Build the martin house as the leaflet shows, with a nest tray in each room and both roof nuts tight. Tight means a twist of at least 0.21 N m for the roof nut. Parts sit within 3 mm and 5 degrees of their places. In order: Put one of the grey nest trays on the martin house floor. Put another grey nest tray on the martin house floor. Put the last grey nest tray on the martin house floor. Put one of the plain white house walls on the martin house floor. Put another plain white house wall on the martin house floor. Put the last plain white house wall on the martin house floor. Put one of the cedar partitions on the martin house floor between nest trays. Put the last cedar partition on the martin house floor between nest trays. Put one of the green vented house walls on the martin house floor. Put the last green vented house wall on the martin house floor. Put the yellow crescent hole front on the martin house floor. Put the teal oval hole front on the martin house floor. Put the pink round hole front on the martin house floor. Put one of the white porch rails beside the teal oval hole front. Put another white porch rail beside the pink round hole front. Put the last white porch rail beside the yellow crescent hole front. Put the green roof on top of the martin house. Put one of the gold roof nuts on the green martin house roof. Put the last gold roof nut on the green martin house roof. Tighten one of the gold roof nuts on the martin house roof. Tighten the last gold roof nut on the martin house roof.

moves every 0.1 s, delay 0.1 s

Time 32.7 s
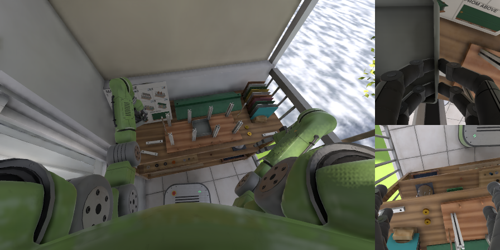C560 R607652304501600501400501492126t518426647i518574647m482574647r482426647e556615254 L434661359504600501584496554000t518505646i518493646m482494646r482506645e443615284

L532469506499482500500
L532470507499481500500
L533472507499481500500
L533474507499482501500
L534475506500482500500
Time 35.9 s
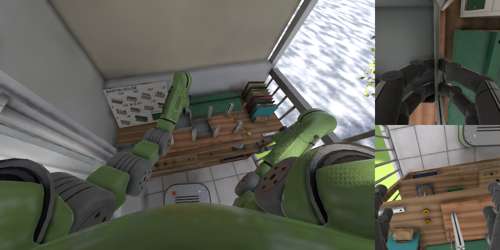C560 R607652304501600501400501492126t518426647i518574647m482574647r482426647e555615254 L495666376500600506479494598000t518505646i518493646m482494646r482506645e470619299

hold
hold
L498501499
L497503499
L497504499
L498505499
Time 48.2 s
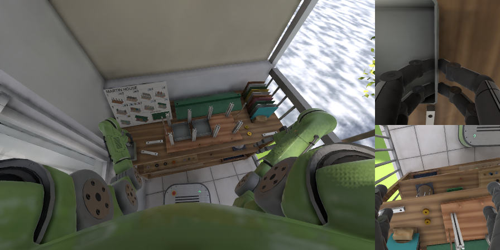C560 R607652304501600501400501492126t518426647i518574647m482574647r482426647e556615254 L400705335500600507476493597000t519505645i518492646m482493645r482506645e439640263

R499498506500498500500 L501491500
R498495514500497500500 L504482500
R497493522500495500500 L511475501500501500500
R496493529501493500500 L519470502
R496490536501492500500 L527465503499502499500e506500500
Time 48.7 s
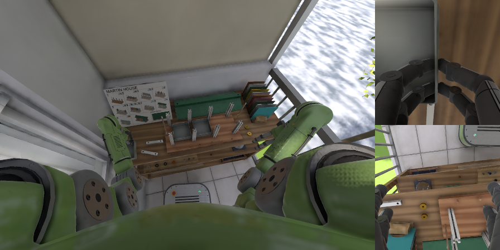C560 R606650312501600501401501486126t518426647i518574647m482574647r482426647e558614257 L403696335500600507477493597000t519505645i518492646m482493645r482506645e440640262

R495488541500491500500 L532463503499502499500e506499501
R494486542500491500500 L534463503499502500500e507498502
R493485541501491500500 L535463502499503500500
R494487535502492500500 L536464501499503499500
R495490529502494500500 L537465501500502499500
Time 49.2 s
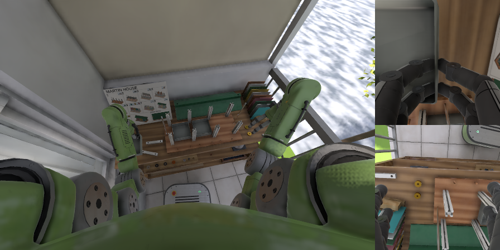C560 R602643334501600500405501470126t518426647i518574647m482574647r482426647e565608272 L421677337499600507481493598000t519505645i518492646m482493645r482506645e444639262

R496492521501495500500 L537466501500502499500
R497495513501497500500 L536467501499503499500
R499497506 L535467502499503499500i500533479m500532479r500471482
L535467502499502499500
L532470502500502499500
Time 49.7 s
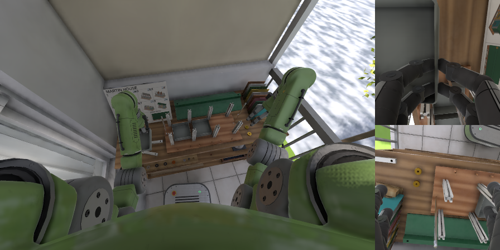C560 R601641343501600501407501464126t518426647i518574647m482574647r482426647e567605280 L441659338500600507486493599000t519505645i518492646m482493645r482506645e448629263

L527474501500502499500
L520480501
L512486500
Re499496499 L505492500
R499499499
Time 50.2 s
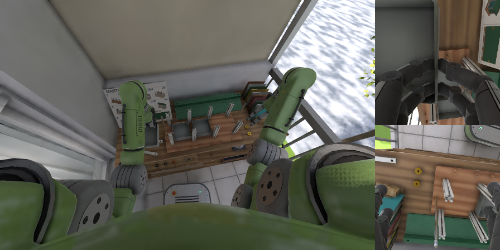C560 R601641343501600501407501464126t518426647i518574647m482574647r482426647e567605280 L452648339501600506487494599000t519505645i518492646m482493645r482506645e451616263

L499499499500501500500
L499500498
hold
hold
R499499498
hold
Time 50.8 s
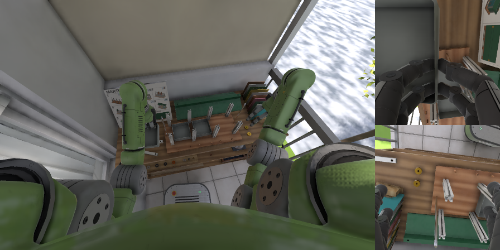C560 R601641343501600502407501464126t518426647i518574647m482574647r482426647e567605280 L452648339501600506488494599000t519505645i518492646m482493645r482506645e451617263

R499499498
Li500533478r500472483
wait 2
B500498500
B501494501
B502488502
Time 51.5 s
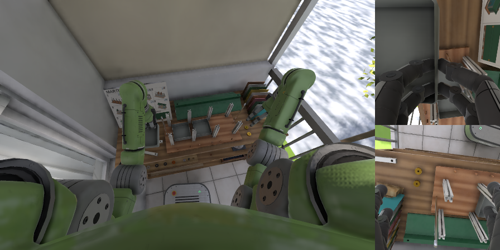C560 R601641342501600502407501464126t518426647i518574647m482574647r482426647e568605280 L453649339501600507488494599000t519505645i518492646m482493645r482506645e452617263

B503480503
B505473504
B506467506
B507462506
B507457507
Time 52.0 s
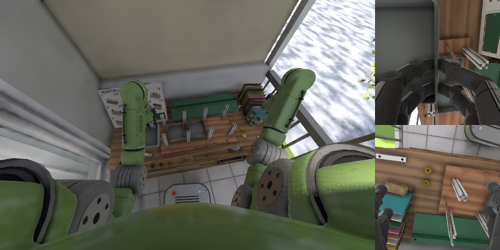C560 R601641343501600502407501464126t518426647i518574647m482574647r482426647e566605279 L453649339501600507488494599000t519505645i518492646m482493645r482506645e450617263

B508452508
B509448509
B510445509
B510442509
Lm500533478r500473484 B510440510
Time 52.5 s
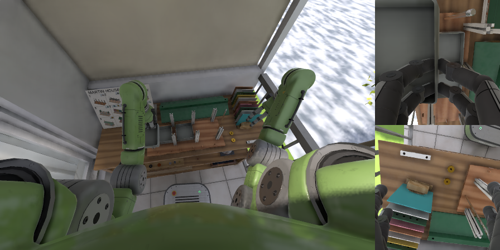C560 R601641343501600502407501464126t518426647i518574647m482574647r482426647e567605280 L453648339501600507488494599000t519505645i518492646m482493645r482506645e451617264

B511438510
B511438510
B511438510
B510440510
B510441509
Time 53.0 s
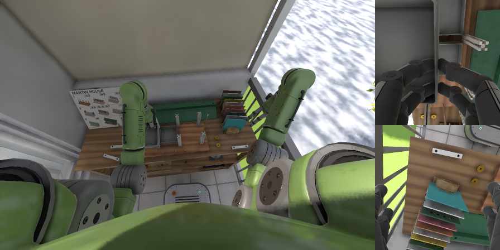C560 R601642342501600502407501464126t518426647i518574647m482574647r482426647e566605279 L452648339501600506488494599000t519505645i518492646m482493645r482506645e450617263

B510443509
B510447509
B509451508
B508455507
B507460507
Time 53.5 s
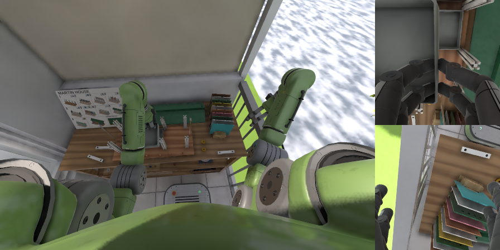C560 R600642342501600502407501464126t518426647i518574647m482574647r482426647e563605278 L452648339501600506488494599000t519505645i518492646m482493645r482506645e448617263

B506466506
B504472504
B503478503
B502485503
B502492502
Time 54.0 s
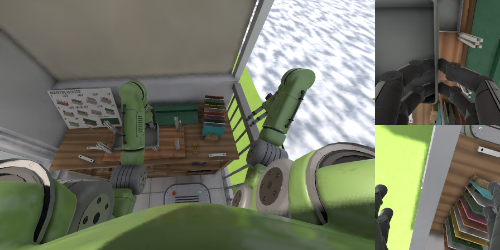C560 R600642342500600502407501464126t518426647i518574647m482574647r482426647e565605279 L452648339501600506488494599000t519505645i518492646m482493645r482506645e449617263

hold
hold
L498500499
hold
hold
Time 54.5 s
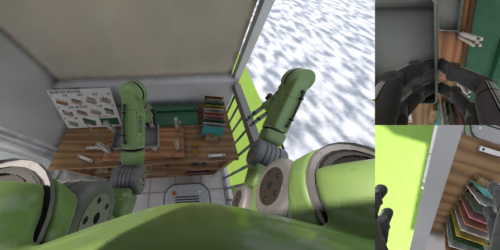C560 R601641342501600502407501464126t518426647i518574647m482574647r482426647e567605279 L453649339501600506488494599000t519505645i518492646m482493645r482506645e452617263

hold
hold
hold
hold
hold
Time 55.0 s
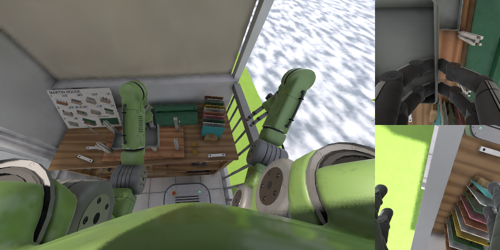C560 R601641342501600502407501464126t518426647i518574647m482574647r482426647e566605279 L452649339501600506488494599000t519505645i518492646m482493645r482506645e451617263

R499503498e500505501 L499504499e500504501
R500512499e500513501 L500512499e500512501
R500520499e500519501 L500519499i500534477m500533477r500474485e500520501
R500522499e500523501 L500522499e500523501
R499521499e500523501 L499522499e500522501
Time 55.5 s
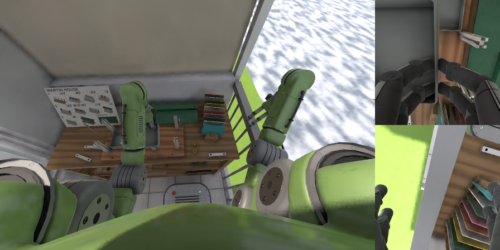C560 R601642342501600501407501464126t518426647i518574647m482574647r482426647e567605279 L452649339501600507488494599000t519505645i518492646m482494645r482506645e451617263

R499517499e500518501 L499517499e500518501
R499509499e500510501 L499509498e500510501
hold
hold
hold
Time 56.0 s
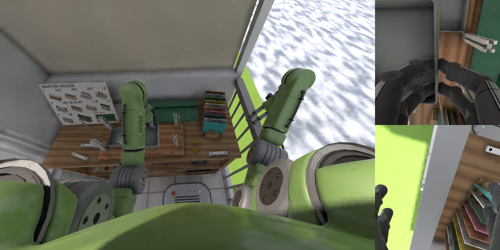C560 R601641342501600502407501464126t518426647i518574647m482574647r482426647e567605279 L452649339501600507488494599000t519505645i518493646m482494645r482506645e451617263

hold
L501499501
L505499505
L509498511500501500500e503495512
L513496519
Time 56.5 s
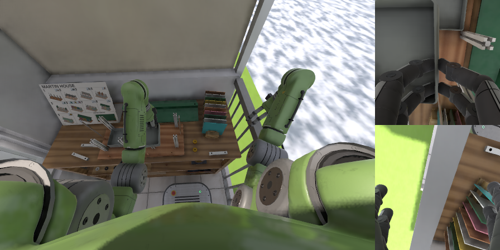C560 R601642343501600502407501464126t518426647i518574647m482574647r482426647e567605280 L455649342501600506489494599000t519505645i518493646m482494645r482506645e451616266

L517495525500502500500
L520495529
L522496530500502500500
L519499525
L516503519501501500500
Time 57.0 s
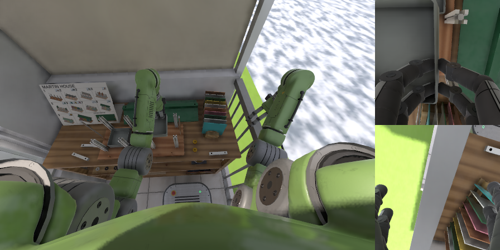C560 R601642342501600502407501464126t518426647i518574647m482574647r482426647e566605279 L465648357501600505492495600000t519505645i518493646m482494645r482506645e455613281

L511508512
L507512507501501500500
L505513503
L503512500
L501507499501500499500
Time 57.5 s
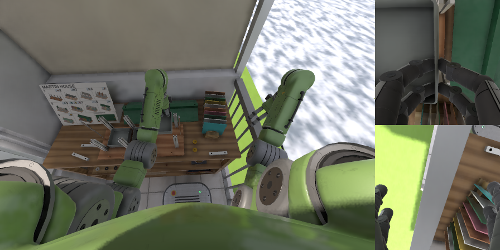C560 R601642342501600502407501464126t518426647i518574647m482574647r482426647e567605279 L470654361500600506493495600000t519505645i518492646m482494645r482506645e457617285

hold
L499499498501500500500
hold
hold
L499504499
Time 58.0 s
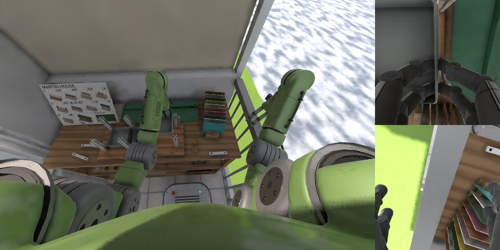C560 R601642342501600502407501464126t518426647i518574647m482574647r482426647e567605279 L470655361501600507493493600000t519505645i518492646m482494645r482506645e457619284

L499509499499500500500
L499513499
L500516499r500474486
L500523499
L499530498
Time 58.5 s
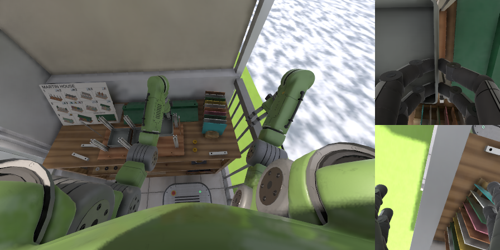C560 R601642342501600502407501464126t518426647i518574647m482574647r482426647e567605279 L470662361501600506493494600000t519505645i518493646m482494645r482506646e457621284

L498538497
L498543497
L498543497
L498540498
L499532499
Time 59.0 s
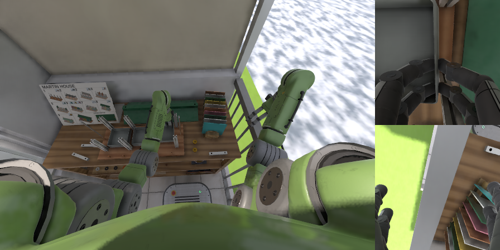C560 R601642342501600502407501464126t518426647i518574647m482574647r482426647e567605279 L469684360501600505493495600000t519505645i518493646m482494645r482507646e457630280

L500523499
L500515499
L499511499
L499509499
L499507499
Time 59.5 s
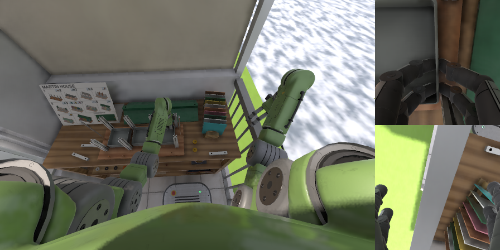C560 R601642342501600502407501464126t518426647i518574647m482574647r482426647e566605279 L470694361501600506493494600000t519505646i518493645m482494645r482507646e456633279

L499504498
L499504498
Lm500531478r500472484
hold
hold
L498502499500501500500
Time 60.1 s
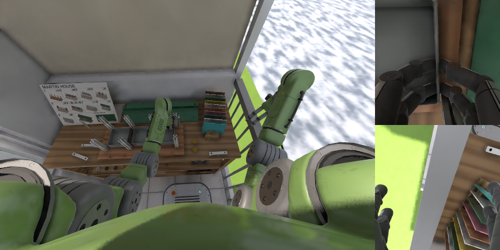C559 R601642343501600502407501464126t518426647i518574647m482574647r482426647e566605280 L469695361501600506493494600000t519505646i518493645m482495645r482507646e456633280

L498501500500502500500
R499499499 L498502500
L498504500
hold
hold
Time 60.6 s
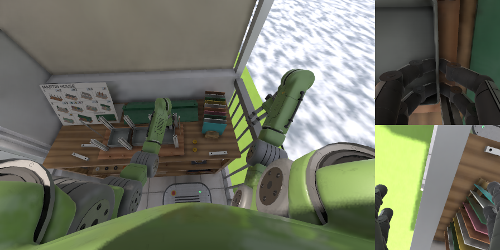C559 R601642343501600502407501464126t518426647i518574647m482574647r482426647e566605280 L469695362501600507495494600000t519505645i518493645m482495645r482507646e456633280

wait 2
Lt500488494i500518491m500517491r500485493
Lt500501500i500501500m500501500r500499500
Li500499500m500499500r500501500
Lt500501500i500499500m500499500r500501500
Lt500502500i500499500m500499500r500501500
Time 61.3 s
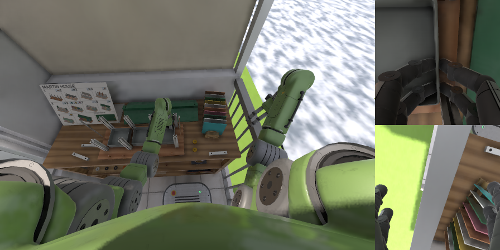C560 R601642343501600502407501464126t518426647i518574647m482574647r482426647e566605280 L469696361501600506495494600001t519507646i518491646m482492645r482509647e456633280

L499501499t500502500i500498500m500498500r500502500
Lt500507500i500494500m500493500r500506499
Li500494500m500493500
Li500496500m500495501r500504500
Li500499501
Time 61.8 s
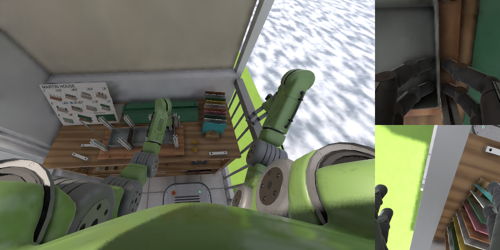C560 R601642342501600502407501464126t518426647i518574647m482574647r482426647e567605279 L469696361501600506495494600013t519514646i518485646m482486645r482514646e456633279

Lt500501501m500499501
hold
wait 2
L500490499
L500480499
L499474499
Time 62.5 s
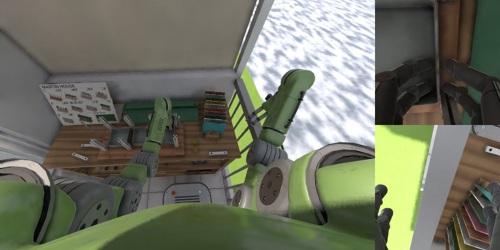C560 R601642342501600502407501464126t518426647i518574647m482574647r482426647e567605279 L469692361501600507495493600014t519515647i518485647m482485646r482515646e456632279

L498471499
L494465501
L491462502499498500500
L490461505499497500500
L491462508499497500500t500499500i500501500m500501500r500499500
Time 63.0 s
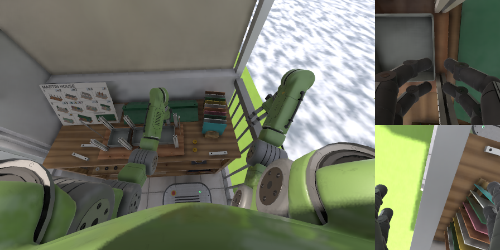C560 R601642342501600502407501464126t518426647i518574647m482574647r482426647e567605279 L467675362501600507493493600014t519515647i518485647m482485646r482515646e456629281

L498465507498498500500
L507468505
L518467504
L528466503499501500500
L536467502499503500500
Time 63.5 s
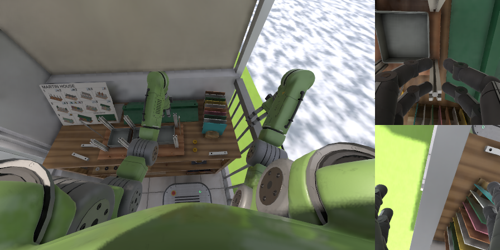C560 R601642342501600502407501464126t518426647i518574647m482574647r482426647e567605279 L473655366501600505491495600013t519514647i518486647m482486646r482514646e459617290

L540472500499503500500
L542480498499503500500
L542490497498503500500
L545498496499503500500
L548504495499503500500
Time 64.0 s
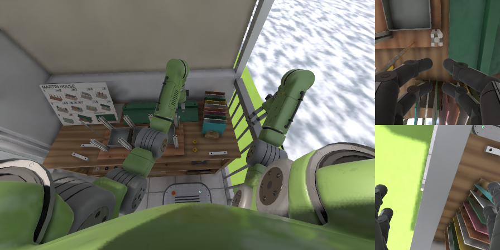C560 R601642342501600502407501464126t518426647i518574647m482574647r482426647e566605279 L494646366500600502497498600013t519514647i518486647m482486646r482514646e468609294

L549509493500504500500
L549513491500504499500
L549515490500504499500
L548516490500503499500
L543516492500503499500
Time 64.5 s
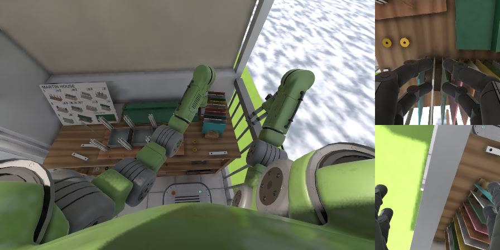C560 R601642342501600502407501464126t518426647i518574647m482574647r482426647e566605279 L524654361500600501504500600013t519514647i518486647m482486646r482514646e484609296

L535514494500503499500
L525510496
L516507497
L507503498
L501501498
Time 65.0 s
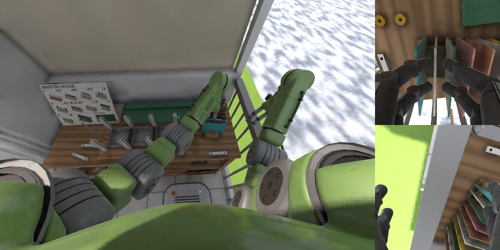C560 R600642342501600502407501464126t518426647i518574647m482574647r482426647e566605279 L537659360500600500507500600013t519514647i518486647m482486646r482514646e490607297

L499499499500501500500
Le499485499
hold
Le498490498
hold
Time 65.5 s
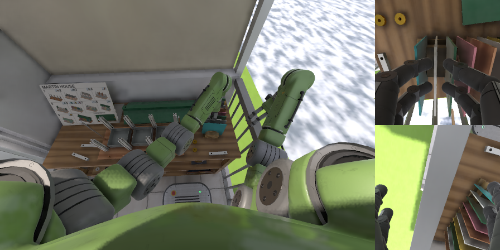C560 R601642342501600502407501464126t518426647i518574647m482574647r482426647e566605279 L537659360500600500508500600013t519514647i518486647m482486646r482514646e491606297

hold
L499502498
L499505497501499499500
L499507497
L499508497
L499509498
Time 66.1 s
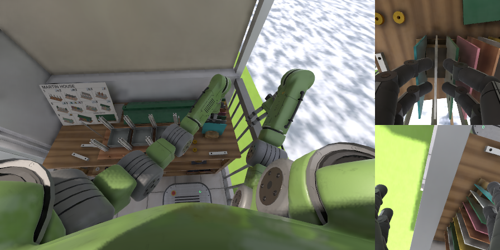C560 R601642342501600502407501464126t518426647i518574647m482574647r482426647e566605279 L537662359500600501507499600013t519514647i518486647m482486646r482514646e490608296

L499511498
L499510498
L499508499
L499505499
hold
